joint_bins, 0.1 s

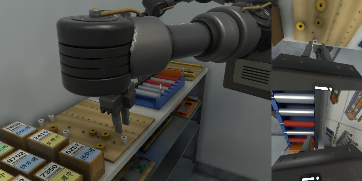R joints 109 -13 -120 66 -65 31 49, 566 42 928, 0 0 -100, 86 52 0, 33. L joints 121 89 -119 141 -83 5 -21, 293 440 893, 4 -15 -99, 28 -95 15, 30. Torso joints 680. Camera -162 825 1247, 66 -64 -38, -70 -72 0

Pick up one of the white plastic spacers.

129 128 128 128 128 129 126 69 128 130 128 127 128 128 125 70 128
